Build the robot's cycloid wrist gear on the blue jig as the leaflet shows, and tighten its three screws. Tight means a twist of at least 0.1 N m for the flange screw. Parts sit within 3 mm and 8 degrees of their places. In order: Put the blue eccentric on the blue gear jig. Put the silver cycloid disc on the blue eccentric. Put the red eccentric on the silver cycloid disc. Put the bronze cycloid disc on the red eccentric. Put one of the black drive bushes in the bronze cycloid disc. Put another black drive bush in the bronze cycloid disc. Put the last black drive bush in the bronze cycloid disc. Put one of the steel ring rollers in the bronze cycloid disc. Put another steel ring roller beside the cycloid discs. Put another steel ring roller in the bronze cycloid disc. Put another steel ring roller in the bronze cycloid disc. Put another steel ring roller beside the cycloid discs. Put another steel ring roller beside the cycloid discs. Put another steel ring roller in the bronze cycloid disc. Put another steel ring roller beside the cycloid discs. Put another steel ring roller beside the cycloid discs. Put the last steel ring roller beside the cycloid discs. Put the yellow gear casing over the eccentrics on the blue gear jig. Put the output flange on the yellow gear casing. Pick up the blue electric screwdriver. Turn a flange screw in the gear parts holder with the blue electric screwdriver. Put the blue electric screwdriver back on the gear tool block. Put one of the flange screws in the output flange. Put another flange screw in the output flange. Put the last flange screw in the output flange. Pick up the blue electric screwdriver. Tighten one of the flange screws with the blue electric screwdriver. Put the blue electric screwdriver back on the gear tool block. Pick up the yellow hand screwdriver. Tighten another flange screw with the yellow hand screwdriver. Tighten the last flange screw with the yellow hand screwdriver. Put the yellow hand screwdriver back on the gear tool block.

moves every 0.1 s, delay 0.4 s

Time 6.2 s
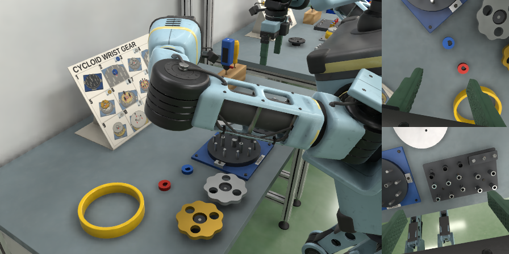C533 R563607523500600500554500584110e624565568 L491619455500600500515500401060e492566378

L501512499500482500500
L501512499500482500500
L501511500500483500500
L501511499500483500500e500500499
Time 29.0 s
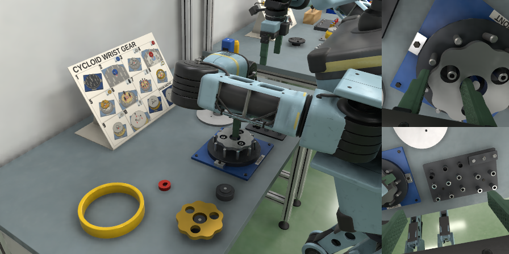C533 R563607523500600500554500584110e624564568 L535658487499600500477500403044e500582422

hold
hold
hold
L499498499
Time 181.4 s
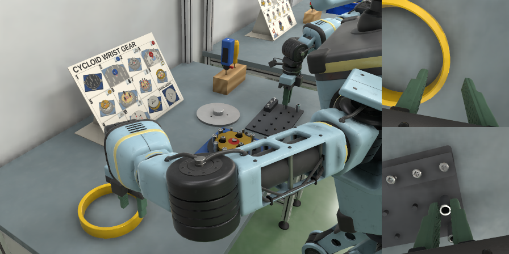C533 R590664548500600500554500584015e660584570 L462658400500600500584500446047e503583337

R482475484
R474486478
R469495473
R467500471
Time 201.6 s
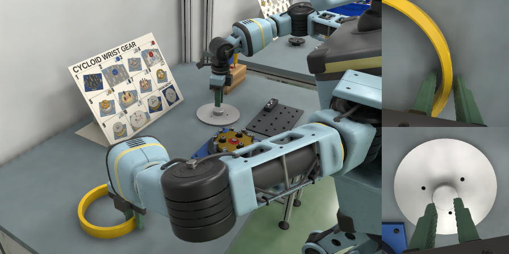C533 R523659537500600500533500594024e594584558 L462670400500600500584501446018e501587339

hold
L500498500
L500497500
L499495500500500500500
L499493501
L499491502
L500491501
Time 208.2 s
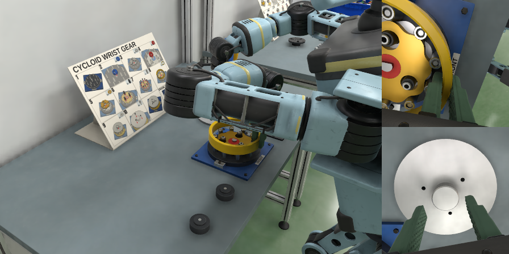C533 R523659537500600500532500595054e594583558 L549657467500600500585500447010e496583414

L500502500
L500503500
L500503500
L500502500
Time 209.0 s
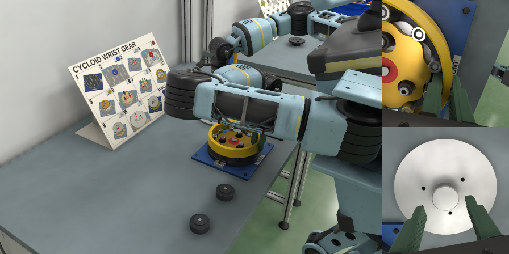C533 R523659537500600500532500595054e594584558 L549660467500600500584500447010e496585414

L499502500
L500503500
L500503500
L500503500
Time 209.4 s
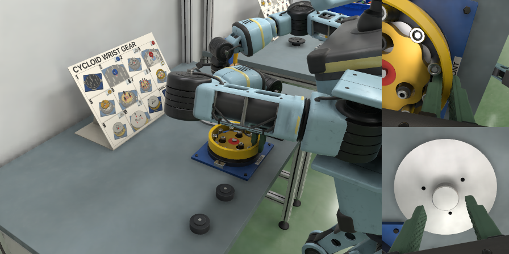C533 R523659537500600500532500595054e594584558 L549661467500600500584500447010e496586414

L500502500
L500501500
hold
hold
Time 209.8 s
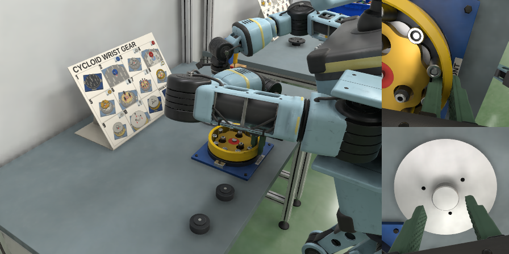C533 R523659537500600500532500595054e594584558 L549663467500600500584500446010e496587414

L499500500500500500515
L500500500500500500504
L500501500
hold
hold
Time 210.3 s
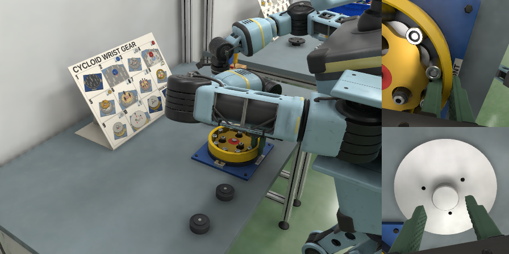C533 R523659537500600500532500595054e594584558 L549664467500600500584500446013e496587415

hold
hold
hold
L500497500
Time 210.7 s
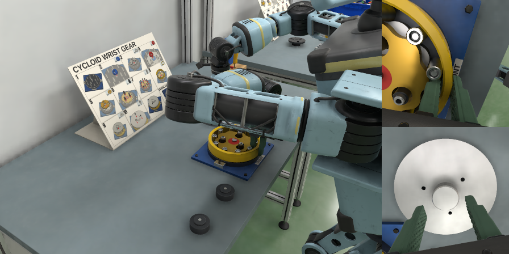C533 R523659537500600500532500595054e594584558 L549664467500600500584500447014e496587415

L500493500
L500488500
L500483500
L500480500
L500479500e500484499
L500482500
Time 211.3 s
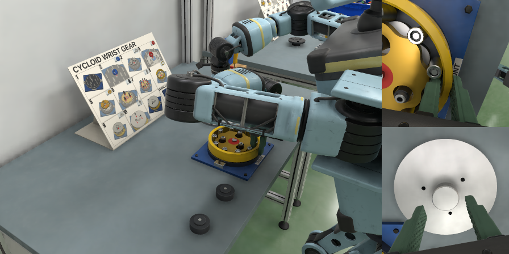C533 R523659537500600500532500595054e594584558 L549662467500600500584501447014e496586414

L500486500
L500491500
L500496500
hold
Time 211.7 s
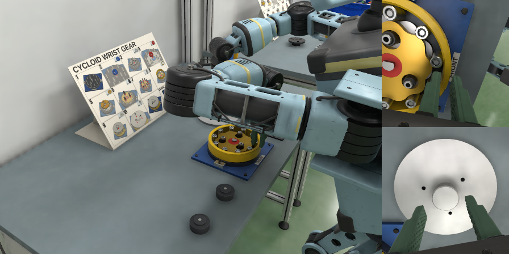C533 R523659537501600500532500595054e594584558 L549653467499600501584501447014e496580414

hold
L497497500500497500540
L494493500500494500540
L491490500500490500540
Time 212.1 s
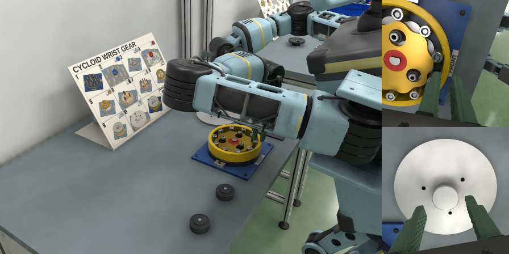C533 R523659537500600500532500595054e594584558 L549650467500600500584501446014e496578413

L490487500500487500540
L488484501500484500540
L485482501500482500540
L484483500500482500532
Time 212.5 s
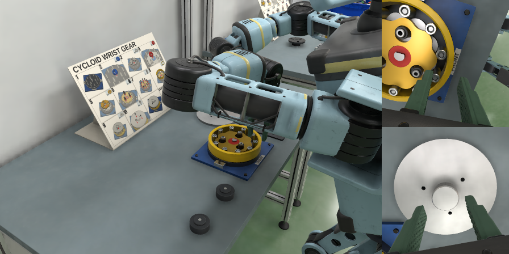C533 R523659537500600500532500595054e594584558 L547648467500600500589500454049e495577411

L484484500500482500500
L484486501500482500500
L484487502500482500500e500490491
L484489503500482500500
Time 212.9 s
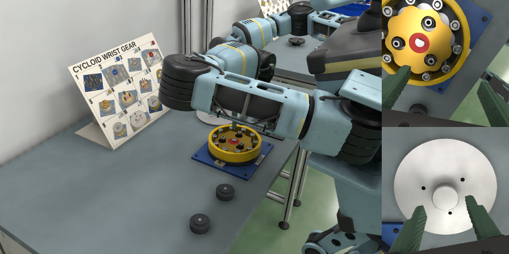C533 R523659537500600500532500595054e594584558 L541640467500600500598500478106e494573406

L483492503500482500500
L483494502500482500500
L483493502500483500500
L484494502500483500500
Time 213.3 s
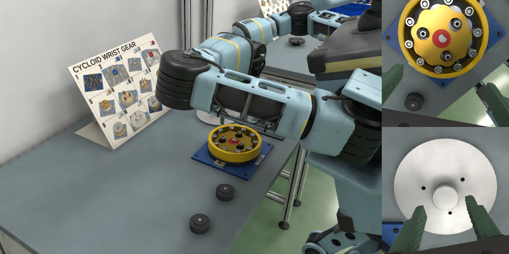C533 R523659537500600500532500595054e594583558 L534635467500600501600500505109e494569402

L484495503500482500500
L483495503500482500500
L483494502500482500500
L483495502500482500500
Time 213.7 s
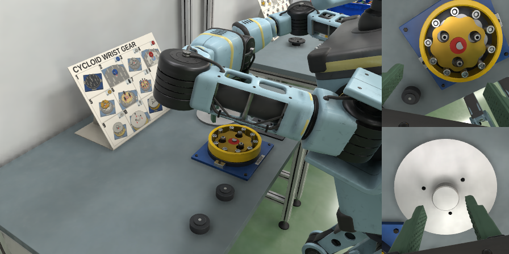C533 R523659537500600500532500595054e594583558 L526632468500600500595500531109e493569399

L483495503500482500500e501494498
L483495503500482500500
L483494503500483501500
L483494502500482501500
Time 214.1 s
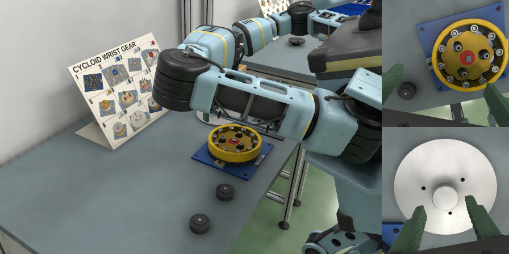C533 R523659537500600500532500595054e594583558 L519630469500600500583500556109e493568397

L484495502500482500500
L484495502500482500500
L483494503500482500500
R500502500 L483494503500483500500
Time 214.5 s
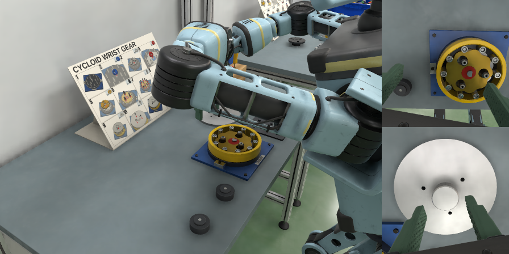C533 R523659537500600500532500595054e594583558 L512627470499600500564500576109e493566396

R500505500 L483494502500483500500
R499508499 L483494502500482500500
R499509499 L483494502500482500500
R500511500 L483495502500482500500
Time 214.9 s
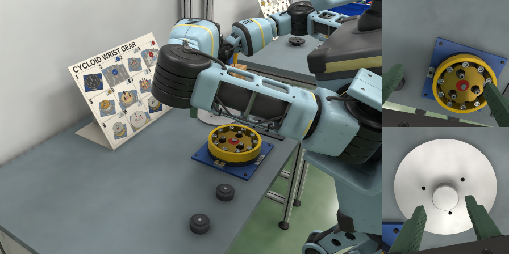C533 R523659537500600500532500595054e594584558 L504625471500600500542500591109e493565395

R500512501 L483495502500482500500
R500512501 L485495502500484500500e502494502
R500511500 L487496502500486500500
R500508500 L490496502500489500500
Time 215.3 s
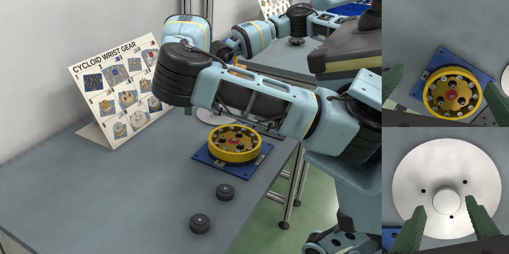C533 R523663537501600500532500595054e593586557 L497622472500600500516500599109e493564395

R500506500 L493497501500492500500
L496498500500496501500
R500501500
L500500500500500500500
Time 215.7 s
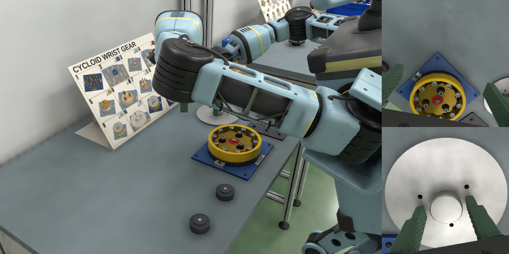C533 R523668537501600500532500595054e593588557 L491621473501600500494500600109e494562396

hold
R500500500500500500460
R500500500500500500460
R500500500500500500460
R500500500500500500490
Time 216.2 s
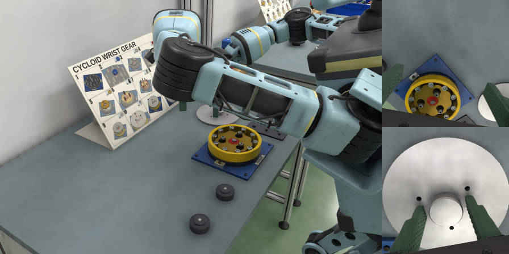C533 R523669537500600500532500595054e593589557 L490620473500600500490500600109e494562396

R500500500500500500490
R500500500500500500490
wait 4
R500494500
R500487500
R499477499
R499471498
R500467494500502501500
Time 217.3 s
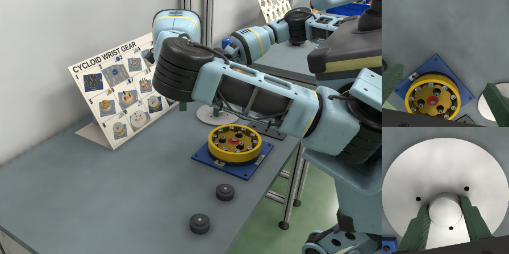C533 R523669537501600500532500595041e593589557 L490620473500600500490500600109e494562396

R501467488500505500500
R503474480500508500500
R505482472500510500500
R506486469500511500500e495488495
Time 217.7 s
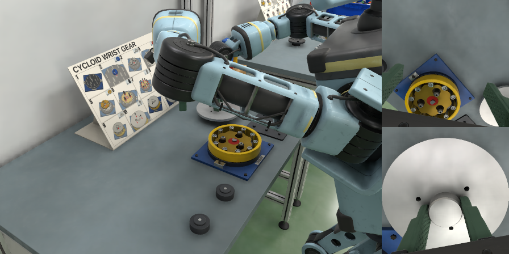C533 R523659537500600500532500595041e594583558 L490620473500600500490500600109e494562396

R505487468500511500500
R504491468500512500500 L500500500
R504496467500513500500
R504497466500513500500
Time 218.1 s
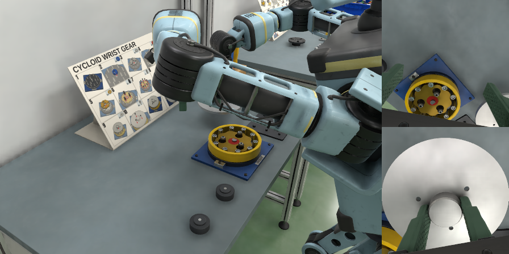C533 R524650527500600500544500590041e593578557 L490620473500600500490500600109e494562396

R505497465500512500500
R505498466500512500500e487495489
R505499467499512500500
R507499467499513500500
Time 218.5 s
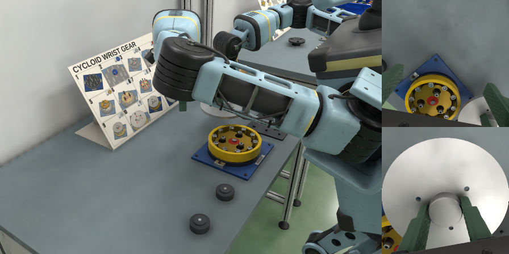C533 R526647513500600500561500580041e589575553 L490620473500600500490500600109e494562396

R507497466500513500500
R506498466500512500500
R504499467500512500500e485496483
R503501470500510500500
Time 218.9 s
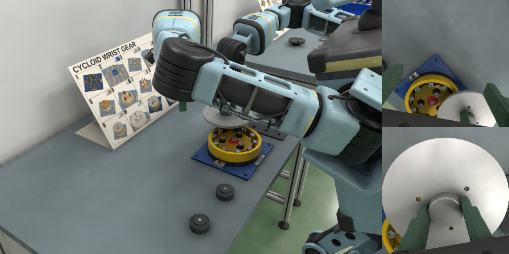C533 R529647498500600500574500567041e584574548 L490620473500600500490500600109e494562396

R504504474500508500500
R503508481
R501508489
R500505496
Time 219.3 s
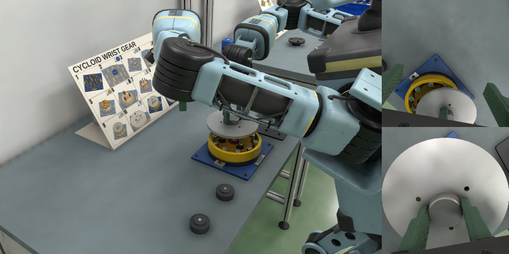C533 R531647484500600500586500552041e577573541 L490620473500600500490500600109e494562396

hold
R501498500500501500500
hold
R500498500
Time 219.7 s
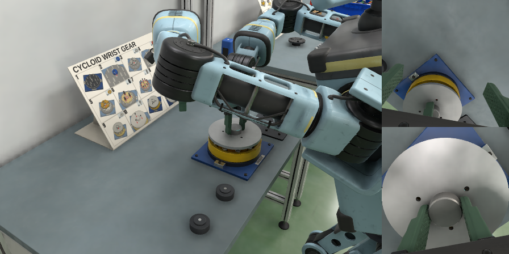C533 R532651477500600500588500547041e574575538 L490620473500600500490500600109e494562396

hold
hold
hold
R501499500
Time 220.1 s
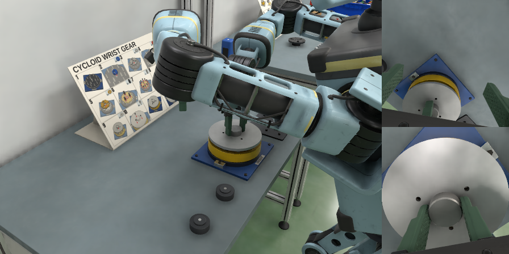C533 R532651477500600500589500546041e574575538 L490620473500600500490500600109e494562396

R501500500
R501501501
R501502500
R500502500
R500501500
R500501500
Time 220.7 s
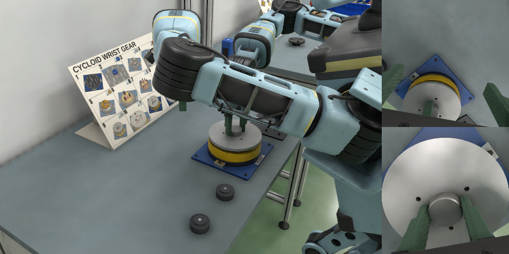C533 R532652477500600500589500546041e574576538 L490620473500600500490500600109e494562396

hold
R500501500
hold
R501501500
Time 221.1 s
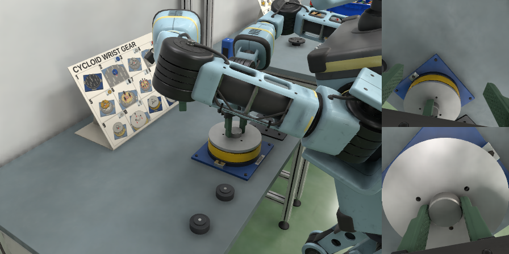C533 R532653477500600500589500546041e574576538 L490620473500600500490500600109e494562396

R501501500
R501502500
hold
R501498500
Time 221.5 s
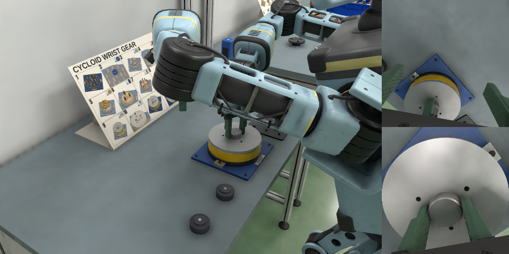C533 R532654477500600500589500546041e574577538 L490620473500600500490500600109e494562396

hold
hold
hold
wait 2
R501499500
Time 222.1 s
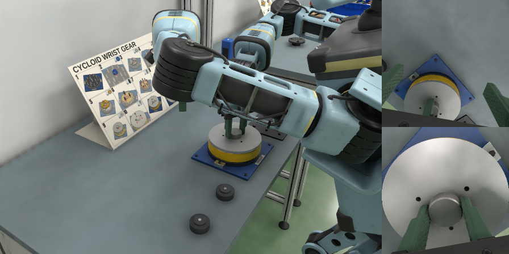C533 R532654477500600500589500546041e574577538 L490620473500600500490500600109e494562396

R501501500
R501503500
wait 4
R501502500
hold
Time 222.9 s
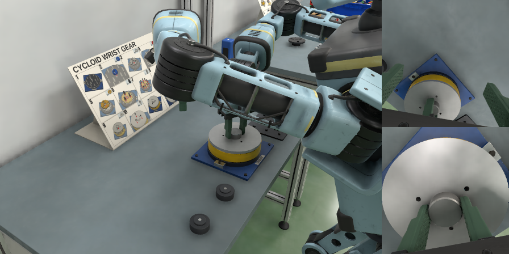C533 R532654477500600500589500546041e574577538 L490620473500600500490500600109e494562396

hold
hold
hold
R501503500500499500525
R501502500
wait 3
R500498501500501500500
R500491501500506500500 L497498500
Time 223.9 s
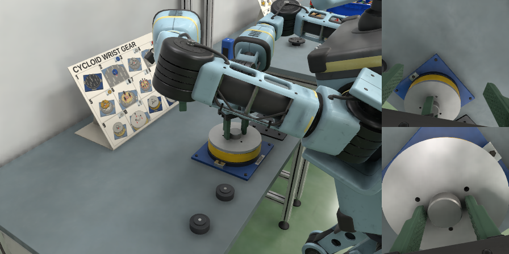C533 R532655477500600500588500547066e574577538 L490620473500600500490500600109e494562396

R500483501500511500500 L493495499
R500477502500515499500 L489492499
R499473504500517499500 L487490499
R499474509500518500500 L485489500
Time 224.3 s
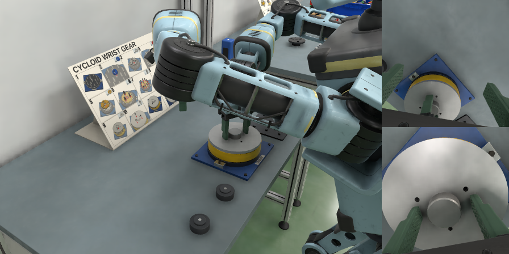C533 R532653477500600500590500544066e574576538 L490620473500600500490500600109e494562396

R500478514500519500500 L483488500
R501482521500519500500 L482487500500501500500
R501485527500519500500 L481486501
R500486530500519500500 L481486501
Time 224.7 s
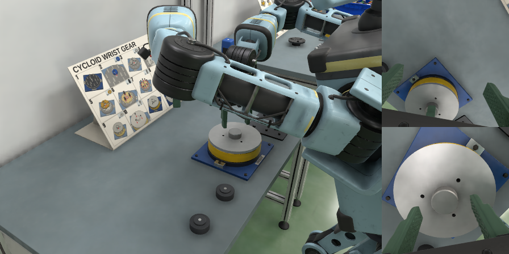C533 R532642479500600500598500520066e577570540 L484616473500600500491500600109e495561396

R500487531500519500500e518490514 L482486500
R501487532500519500500 L483487499
R501487531500518500500 L483487500
R501487531500518499500 L482488500
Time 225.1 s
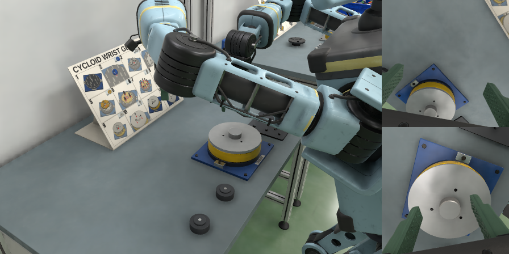C533 R532635490500600500600500492066e583567546 L476610473500600500491500600109e495560398

R501487531500519499500 L482488500
R501487530501519500500 L483489499
R500486531501519500500 L485489499
R500485531500519500500 L489491499500501500500
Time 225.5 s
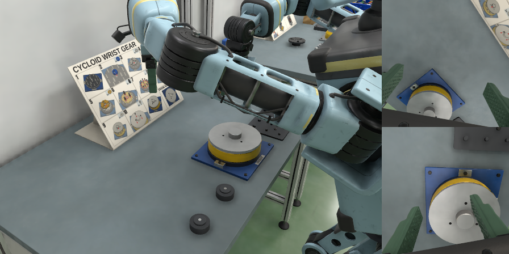C533 R533629504500600499593500464066e592563552 L468604472500600500491500600109e496559401

R501486532500518500500e516492507 L492494500
R501487531500518500500 L496498501
R501487530500519500500
R500486530501519500500
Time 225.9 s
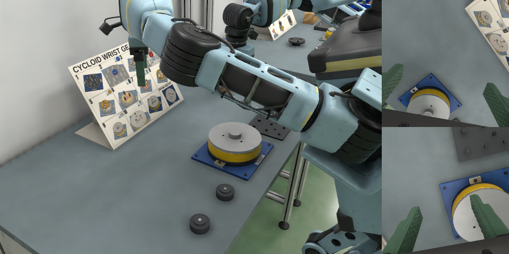C533 R533623517500600500579499439066e599561557 L462599472501600500492500600109e498558405

R500486531501519500500
R500487532500519500500
R500488533500518500500
R500491533500518500500
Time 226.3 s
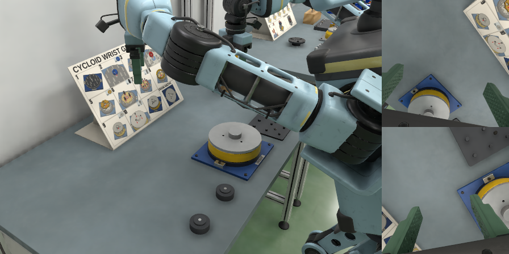C533 R533617531500600500559500419066e604559559 L461599472500600500492500600109e498558406

R501493534501519499500
R501496535501519500500
R501497535500519500500e505498501
R501498536500519500500
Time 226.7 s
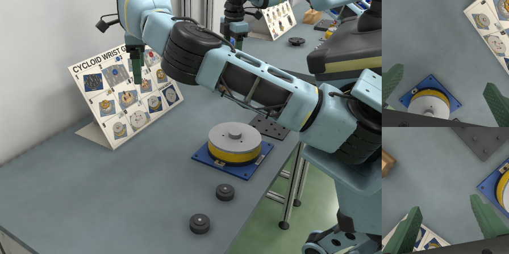C533 R533612545500600499534499406066e608558561 L461599472500600500492500600109e498558406

R500498536501518500500
R501499537501518500500
R500500538501519500500
R500501537500519500500
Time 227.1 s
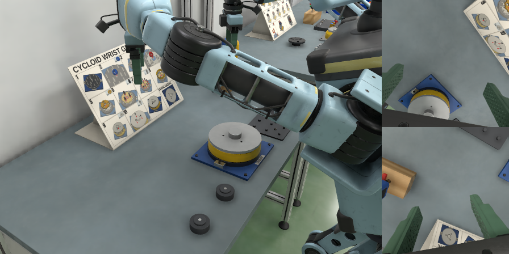C533 R533611560500600499506499400066e610558561 L461599472500600500492500600109e498558406

R501501535500519500500
R502501535501519500500
R502500535501518500500
R502500531500516500500
